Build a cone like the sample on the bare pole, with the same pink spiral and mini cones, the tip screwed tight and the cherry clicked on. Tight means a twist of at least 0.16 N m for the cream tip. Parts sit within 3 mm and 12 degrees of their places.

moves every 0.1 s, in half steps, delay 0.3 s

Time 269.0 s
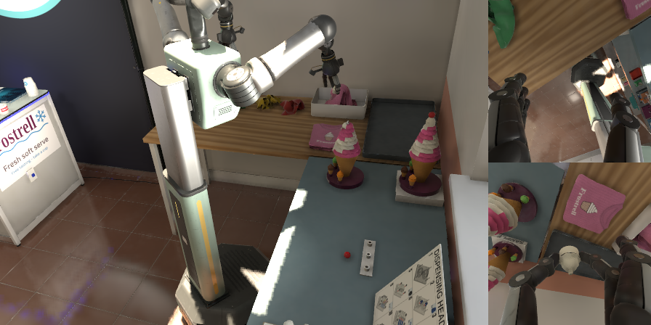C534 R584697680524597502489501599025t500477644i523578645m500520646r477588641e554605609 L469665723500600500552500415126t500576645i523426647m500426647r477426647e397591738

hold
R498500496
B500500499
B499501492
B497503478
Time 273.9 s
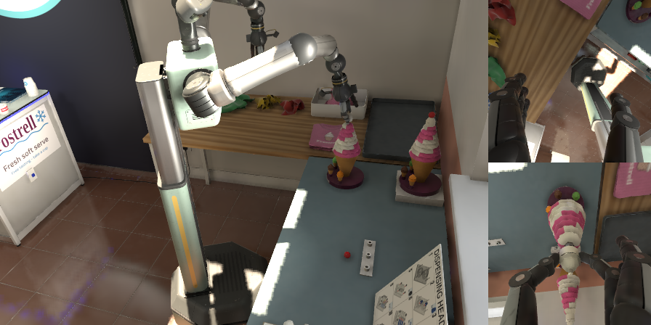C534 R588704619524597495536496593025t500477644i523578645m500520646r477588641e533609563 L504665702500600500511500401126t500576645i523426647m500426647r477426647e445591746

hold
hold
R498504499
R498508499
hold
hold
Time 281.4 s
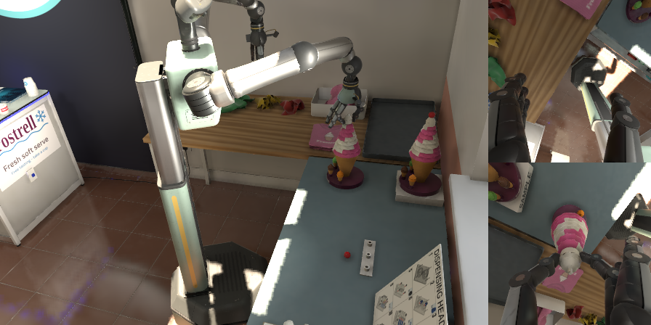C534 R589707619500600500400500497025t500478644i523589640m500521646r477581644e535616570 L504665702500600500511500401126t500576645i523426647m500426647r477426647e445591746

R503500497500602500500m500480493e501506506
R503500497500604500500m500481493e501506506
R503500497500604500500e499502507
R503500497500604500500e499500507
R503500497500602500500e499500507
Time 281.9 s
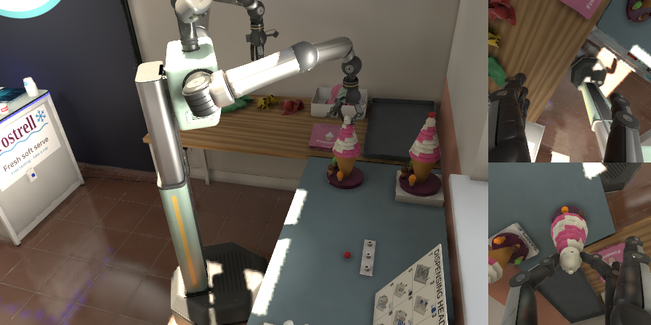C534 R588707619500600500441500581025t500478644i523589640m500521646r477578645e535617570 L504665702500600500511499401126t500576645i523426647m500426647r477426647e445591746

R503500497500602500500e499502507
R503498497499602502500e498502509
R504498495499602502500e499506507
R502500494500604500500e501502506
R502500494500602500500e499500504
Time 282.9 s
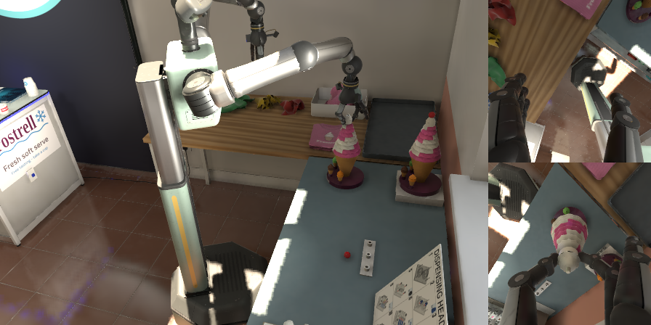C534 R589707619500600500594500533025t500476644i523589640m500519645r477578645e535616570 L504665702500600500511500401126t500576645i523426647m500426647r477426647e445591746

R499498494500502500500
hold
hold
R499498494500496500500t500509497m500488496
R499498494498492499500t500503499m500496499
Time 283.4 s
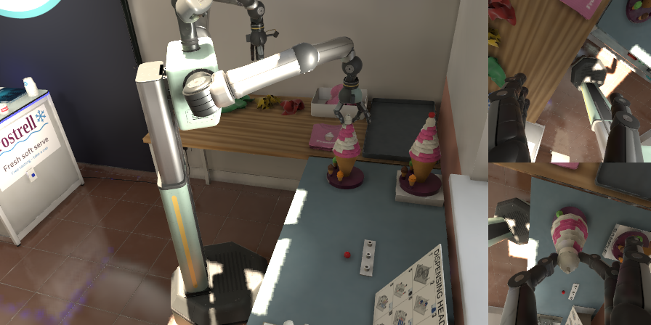C534 R589707619500600500600500497025t500476644i523589640m500519645r477578645e535618569 L504665702500600499511499401126t500576645i523426647m500426647r477426647e445591746

R499498494500482497500t500499500m500501500
R498498496501466498500
R497498495500436500500m500501500
R498498496501408498500t500499500m500501500
R498498499501398498500t500498500m500503500
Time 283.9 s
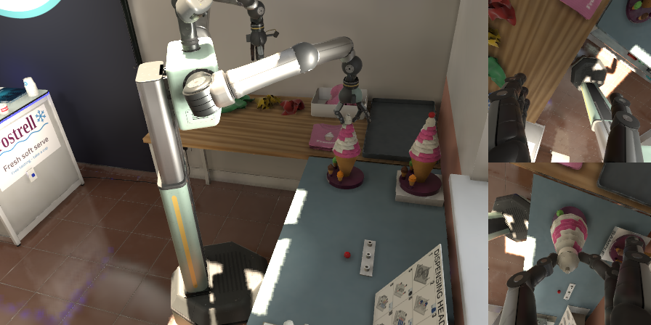C534 R589707619500600500599500510029t500474645i523589640m500520646r477578645e535617569 L504665702500600499511499401126t500576645i523426647m500426647r477426647e445591746

R496498499500396497500t500494500i500504497m500507500r500508496
R496496499500398497500t500496500i500507495m500508500r500514492
R498496496500396500500i500507494m500505501r500519488
R497498495500396500500i500507494r500513491e498498509
R497498497501398498500r500511492e502506501
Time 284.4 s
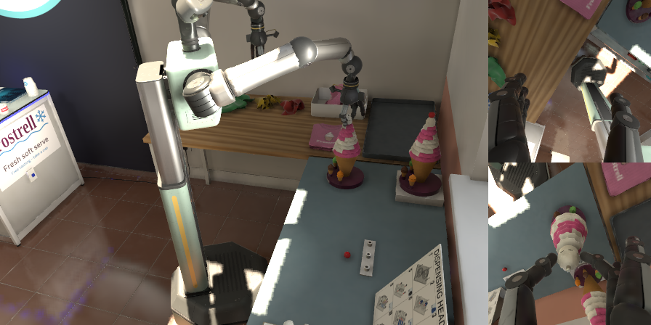C534 R589707619501600500551500586039t500470645i523592638m500527646r477584642e533612571 L504665702500600499511500401126t500576645i523426647m500426647r477426647e445591746

R498498496501396498500r500507495e501504506
R498498496501398498500e501504506
R497498497501396498500m500501500e501504508
R497498497500398500500r500502498e500506510
R497498497501398498500e501504508
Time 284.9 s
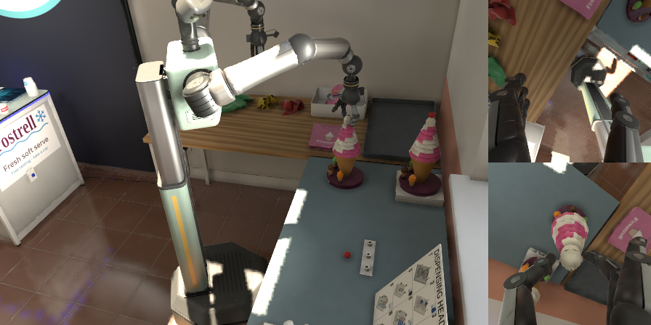C534 R589707619500600500456500590042t500469645i523594636m500529647r477601630e533611571 L504665702500600500511500401126t500576645i523426647m500426647r477426647e445591746

R497500497501398498500e501504506
R498498496500396497500e501506506
R497498497501396498500
R497498497501396498500e499502507
R497498497501396498500e502508507
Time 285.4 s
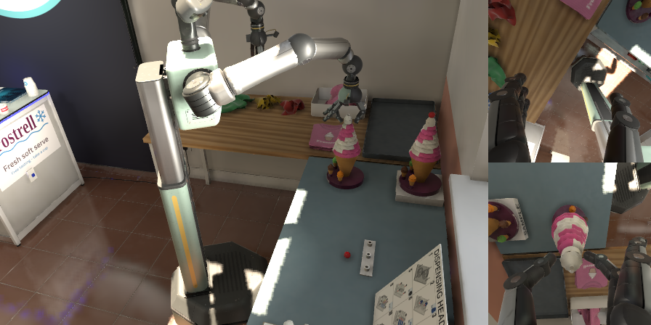C534 R589707619500600500401500513043t500469645i523594636m500530647r477601631e533611571 L504665702500600499511500401126t500576645i523426647m500426647r477426647e445591746

R497500497501396498500e503510505
R498498499501398498500e501506506
R498498496500398497500e499502507
R497498497500398497500e498500509
R497498497501396498500e499500507
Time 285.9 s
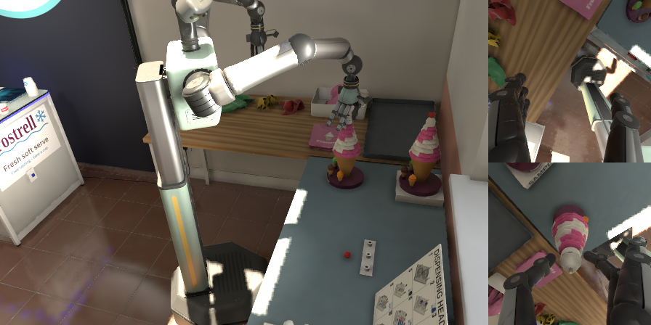C534 R589707619500600500435500424043t500469645i523594636m500530647r477601631e533611571 L504665702500600500511500401126t500576645i523426647m500426647r477426647e445591746

R497498497500396500500e501506506
R498498496500396500500e501508506
R497500497501398498500
R497498497501396498500
R497498497500398500500
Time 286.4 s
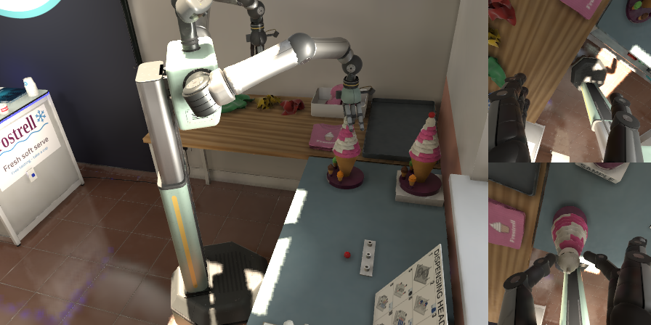C534 R589707619500600500527500404043t500469645i523594636m500530647r477601631e533610572 L504665702500600500511500401126t500576645i523426647m500426647r477426647e445591746

R497498497501396498500
R497498497501404498500
R498498496501442498500
R498498496500480500500
hold
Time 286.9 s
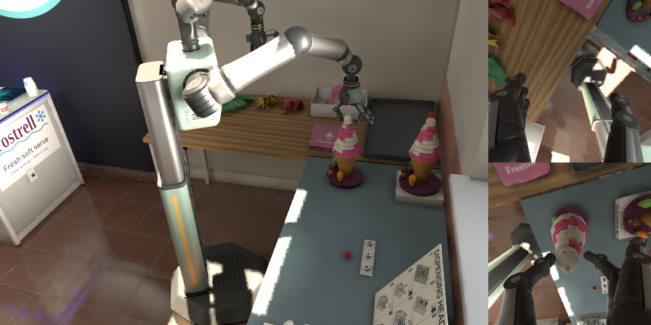C534 R589707619500600500595500468043t500469645i523594636m500530647r477601631e530604574 L504665702500600500511500401126t500576645i523426647m500426647r477426647e445591746

hold
R497500497500504500500t500501500i500508493m500498500r500502498
R497500497500508500500t500505500m500495500
Rt500508500m500491500
Rt500505500m500495500
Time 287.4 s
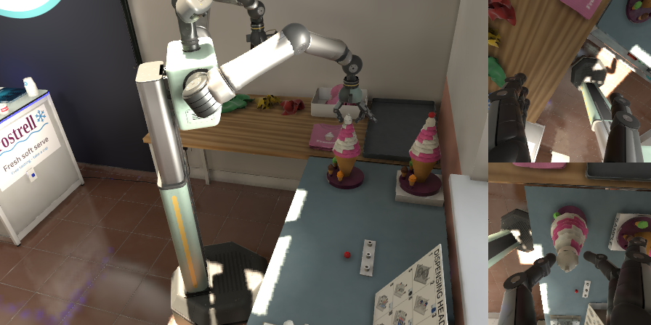C534 R589707619500600500597500477043t500469645i523594636m500530647r477601631e529603575 L504665702500600500511500401126t500576645i523426647m500426647r477426647e445591746

R497498497500504500500t500502500m500495500
R498498496501508498500m500498499r500502498
R500498497501518498500t500506499i500503498m500492498r500501499
R498498499500534500500t500510497i500499501m500486495r500497502
R498498499500564500500i500495504r500494505
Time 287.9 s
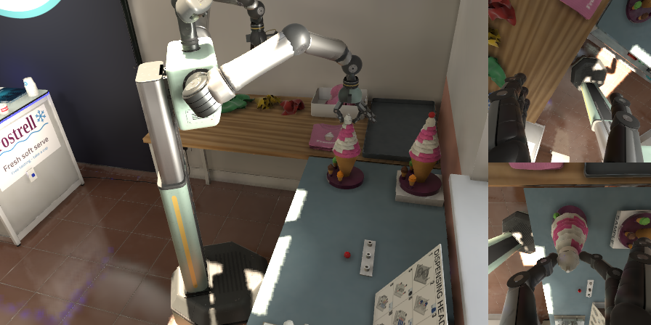C534 R589707619500600500596500472030t500474645i523599633m500522647r477600631e529603575 L504665702500600500511500401126t500576645i523426647m500426647r477426647e445591746

R498498499500590500500t500511497i500493506m500486495r500494505
R498498499502600501500t500512496i500493505m500485494r500495503
R500498497502602501500i500494504m500484494r500496503e516538493
R500498497500604500500t500512496r500497502
R501498498499604502500r500495503
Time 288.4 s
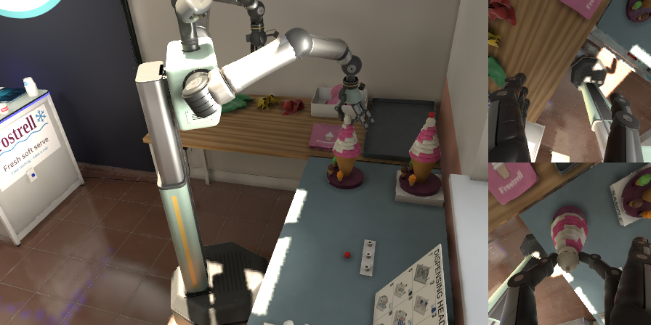C534 R589707619500600500559500419026t500475645i523592638m500519646r477592638e532608572 L504665702500600500511500401126t500576645i523426647m500426647r477426647e445591746

R501498498499604502500r500498501
R501496498500604500500i500503498r500498501
R503496497500604500500r500497502e503514500
R503498497500604500500e499502507
R503496497500602500500
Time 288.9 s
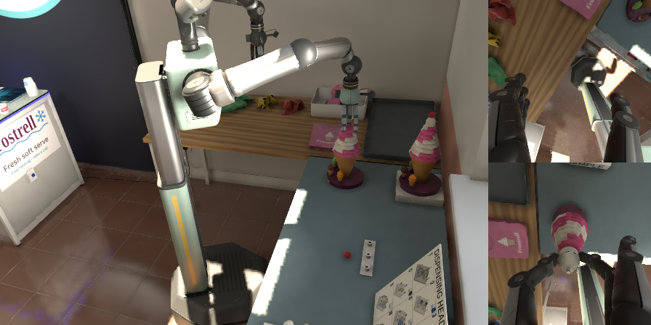C534 R588707619500600500465500406026t500476644i523585642m500520646r477587641e535616570 L504665702500600499511499401126t500576645i523426647m500426647r477426647e445591746

R503496497500602500500e501506506
R504498495500604500500t500510497m500482493r500501499e500502510
R503496497500602500500e498498509
R501496496500602500500e499500507
R501496496500602500500t500508497r500498501e501502506
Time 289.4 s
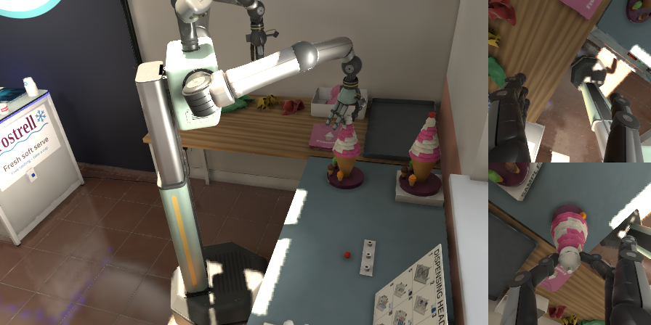C534 R588707619499600500403500477026t500477644i523585642m500521646r477584643e535616570 L504665702500600500511500401126t500576645i523426647m500426647r477426647e445591746

R501496496500604500500e501502506
R501496496500602500500e501504508
R501496496499604502500r500498501e499506507
R501496496499604502500e498500509
R501496496498602499500e498498506
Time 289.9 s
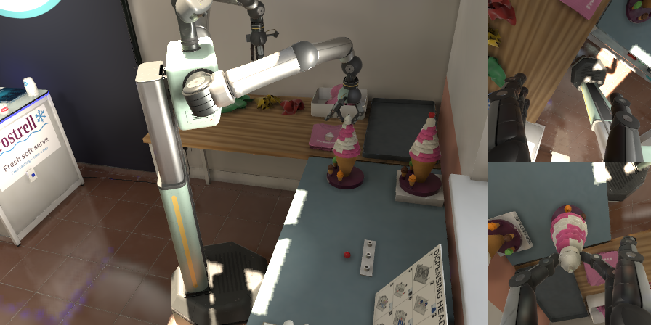C534 R588707619500600500420499560026t500478644i523585642m500521646r477583643e535616570 L504665702500600500511500401126t500576645i523426647m500426647r477426647e445591746

R501496496498602499500m500480493r500498501e499502504
R501496496500604500500e499502507
R501496496500604500500e498496509
R501496493500604500500
R501496493500604500500e502508507
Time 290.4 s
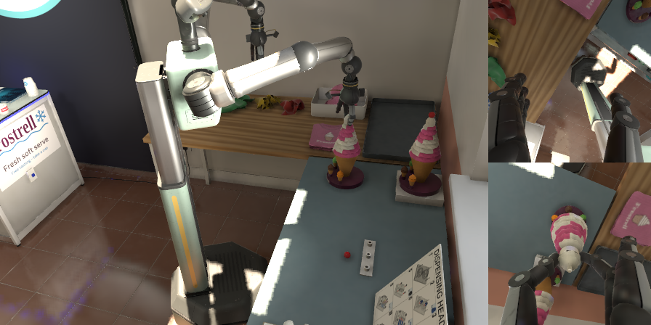C534 R589707619500600500515500599026t500477644i523585642m500520646r477581644e535616570 L504665702500600500511500401126t500576645i523426647m500426647r477426647e445591746

R499496494499604502500t500511497m500483493r500499500e497498510
R499496494499602502500e496496507
R499496494500602500500
R499496494500596500500r500498501e502510504
R498496496500560500500
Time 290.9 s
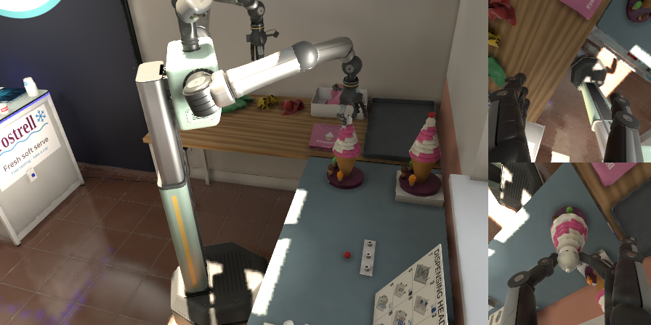C534 R589707619500600500591500542026t500476645i523585642m500519646r477580644e535616570 L504665702500600500511500401126t500576645i523426647m500426647r477426647e445591746

R498496496500522500500
hold
Rt500511497m500486495
Rt500508497m500489496
R498496496500496500500t500503499i500501500m500496499
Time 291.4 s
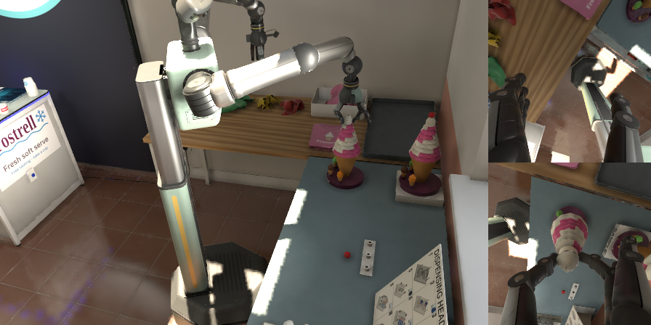C534 R589707619500600500600500497026t500475645i523586642m500519645r477578645e535618569 L504665702500600500511500401126t500576645i523426647m500426647r477426647e445591746

R498496496500492500500t500499500m500501500
R498496496501482498500
R497496497501468498500m500501500
R497498497498438499500t500499500m500501500
R497500497498410499500t500497500i500501500m500504500r500502499
R497500497501400498500t500494500i500506496m500507500r500509495
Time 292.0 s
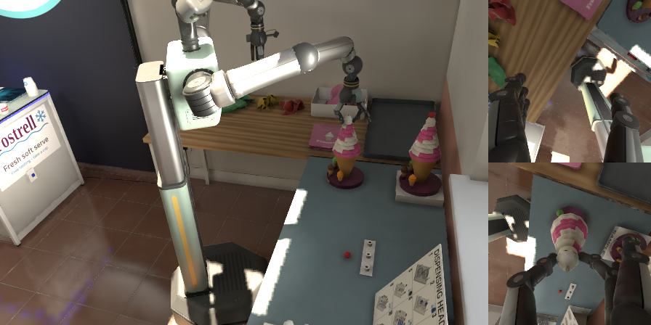C534 R589707619500600500600500507029t500473645i523586642m500520646r477578645e535617569 L504665702500600499511500401126t500576645i523426647m500426647r477426647e445591746

R497498497503398500500i500510493m500507501r500514492e492478509
R495498496500398500500t500498500i500506496m500505501r500514492
R497498497501398498500i500510492r500513491e495492509
R497498497501396498500i500508494m500502500r500511491e501504506
R497498497501396498500i500507494r500508493e501504506
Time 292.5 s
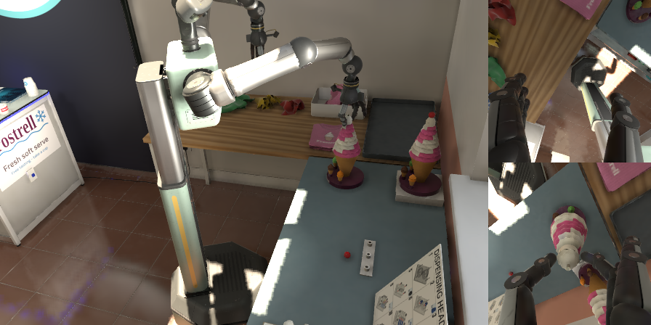C534 R589707619500600500559500581041t500468645i523592638m500527646r477588640e533611571 L504665702500600499511499401126t500576645i523426647m500426647r477426647e445591746

R497498497501398498500i500504497r500506496e501504506
R497498497501398498500i500504497e502508507
R497498497501396498500e501506508
R498500496500398497500e500502510
R498498496500398497500e501504506
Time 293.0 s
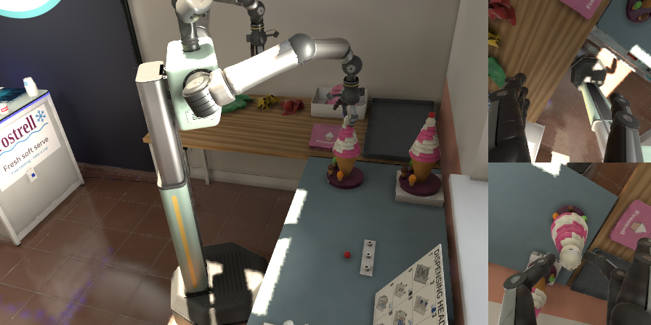C534 R589707619500600500475500597043t500469645i523600631m500529647r477601630e533611571 L504665702500600500511500401126t500576645i523426647m500426647r477426647e445591746

R497498497501396498500e502506507
R497498497500396500500e501508508
R497498497500398500500
R497500497501398498500e499500507
R497498497501398498500e500506503
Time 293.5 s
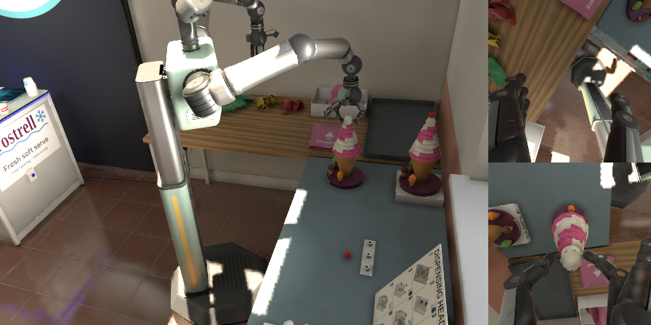C534 R589707619500600500402500522043t500469645i523603629m500529646r477602629e533611571 L504665702500600500511500401126t500576645i523426647m500426647r477426647e445591746

R498498496501398498500e502508504
R500498497501398498500e501506506
R497498497501396498500e499502507
R497498497501396498500e499502507
R497498497501396498500e501504506
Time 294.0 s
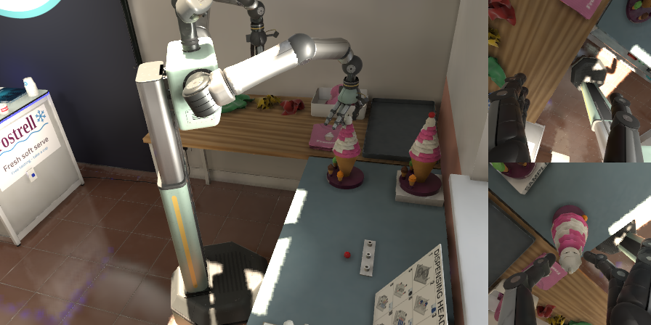C534 R589707619500600500428500431043t500469645i523603629m500529646r477602629e533611571 L504665702500600500511500401126t500576645i523426647m500426647r477426647e445591746

R497500497501398498500e501506506
R497498497501396498500e501506506
R497498497500398497500
R497498497500396497500
R497498497500398500500
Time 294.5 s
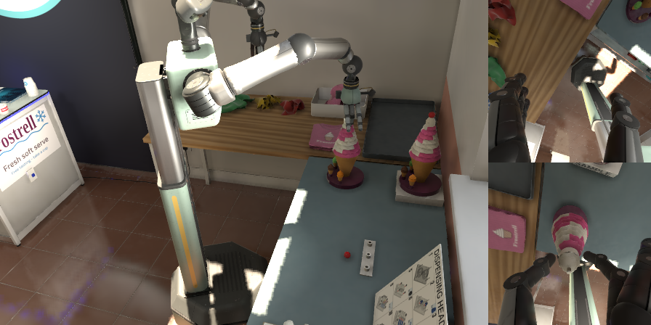C534 R589707619500600500508500400043t500469645i523603629m500529646r477602629e533610571 L504665702500600499511500401126t500576645i523426647m500426647r477426647e445591746

R497498497501398498500
R497500497501404498500
R498498496500442500500
R498498496500480500500
hold
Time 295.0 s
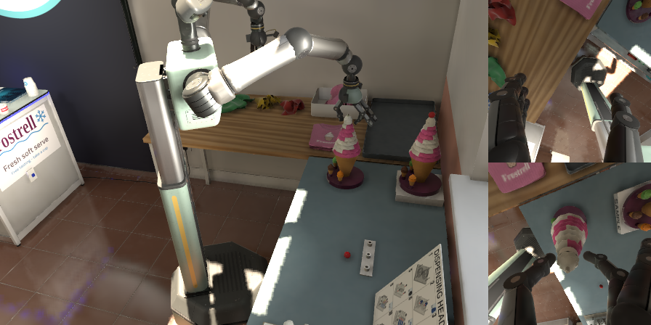C534 R589707619500600500592500460043t500469645i523603629m500529646r477602629e530604574 L504665702500600500511500401126t500576645i523426647m500426647r477426647e445591746

hold
R498498496500504500500t500502500m500498500
R497498497500506500500t500505500m500495500
R497498497500506500500t500509500m500492500
R498498496500504500500t500505500m500495500
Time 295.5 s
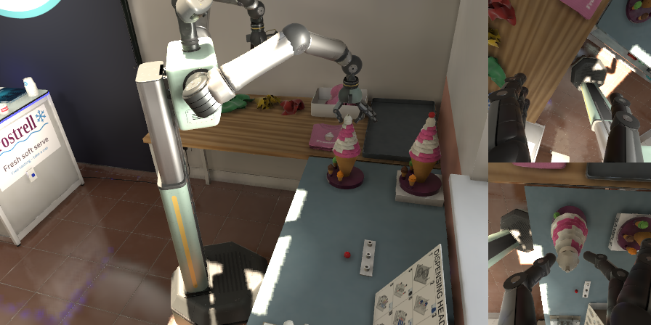C534 R589707619500600500597500477043t500469645i523603629m500529646r477602629e529603575 L504665702500600500511500401126t500576645i523426647m500426647r477426647e445591746

R500498497500504500500t500502500m500495500
R500498497501506498500m500499500
R500498497501518498500t500505498i500498501m500495498r500499501
R500498497500536500500t500510497i500495504m500488496r500495504
R500498497502564501500t500515495i500494505m500482493r500494505
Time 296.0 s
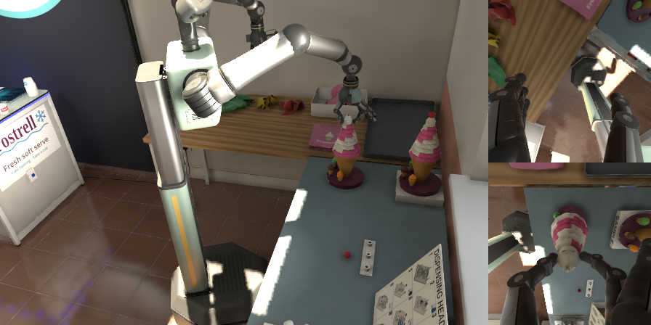C534 R589707619500600500596500472031t500473645i523603629m500522646r477602629e529604575 L504665702500600500511499401126t500576645i523426647m500426647r477426647e445591746

R498498499502590501500i500494505r500494505
R498498499500600500500t500514496i500494505r500494505
R498496499500602500500i500493505m500485495r500494505e515536494
R498496499499604502500i500493504r500493505
R501498498499604502500i500493504m500484494
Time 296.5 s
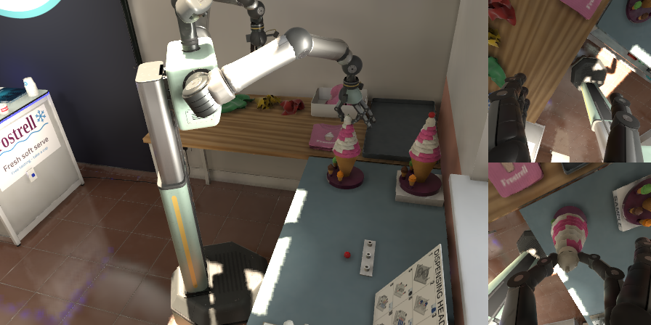C534 R589707619500600500566500425026t500475644i523596635m500519645r477596634e532608572 L504665702500600500511500401126t500576645i523426647m500426647r477426647e445591746

R501498498500602500500i500493504
R501496498500602500500i500493504m500483494r500497502
R503498497500604500500i500493504r500497502e503516503
R503498497500604500500i500493503e499502504
R503496497500602500500
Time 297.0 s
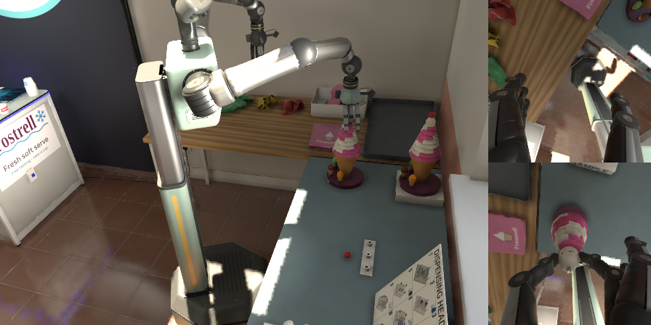C534 R588707619500600500475500403025t500477644i523586641m500520646r477589640e535616570 L504665702500600499511499401126t500576645i523426647m500426647r477426647e445591746

R503498497500604500500e501506506
R503498497500604500500e498498506
R500496497500604500500e499500504
R501498496500604500500t500509497e499500504
R503498497500604500500e499502507
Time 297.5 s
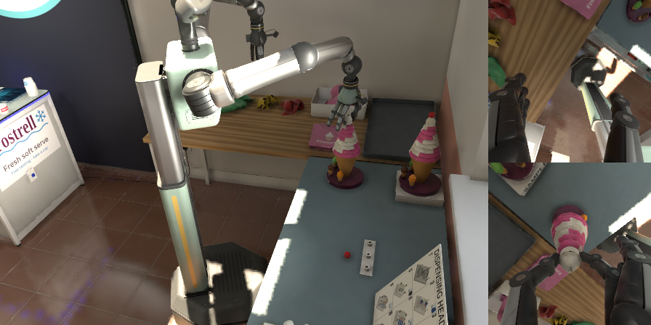C534 R589707619500600500406500467025t500478644i523577645m500521646r477586642e535616570 L504665702500600499511499401126t500576645i523426647m500426647r477426647e445591746

R503496497500604500500e499500507
R501498496500604500500e499498504
R503498497500604500500
R503496497500602500500e501506506
R503496497500604500500m500479492e498496509
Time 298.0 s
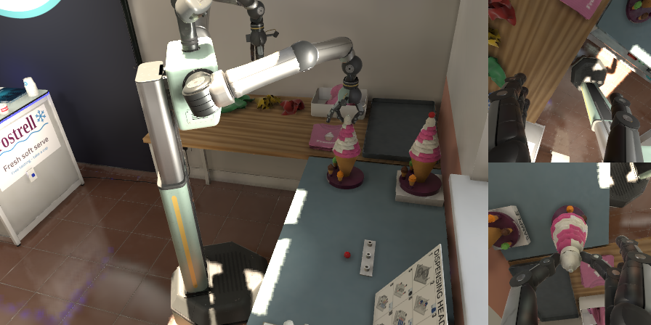C534 R588707619499600500414499552025t500479644i523577645m500522646r477586642e535616570 L504665702500600500511500401126t500576645i523426647m500426647r477426647e445591746

R503496497500604500500e500500510
R503496497500602500500e499500507
R504498495500604500500e499500507
R502496494498602499500e500500510
R502496494498604499500e501506508
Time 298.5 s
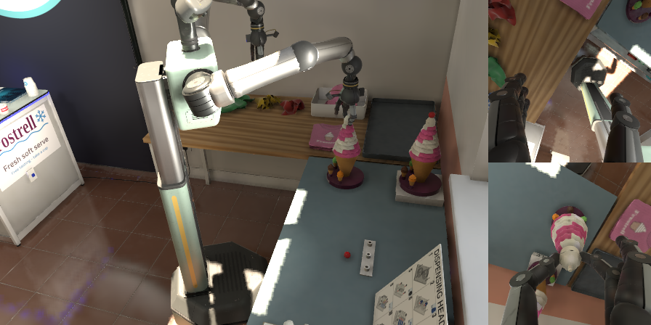C534 R588707619499600500506500600025t500478644i523577645m500521646r477586642e535616570 L504665702500600500511500401126t500576645i523426647m500426647r477426647e445591746

R502498494500604500500e501504506
R502496494502604501500e499500507
R501496493500602500500
R501496493500596500500t500512496m500483493e503514505
R499496494500560500500
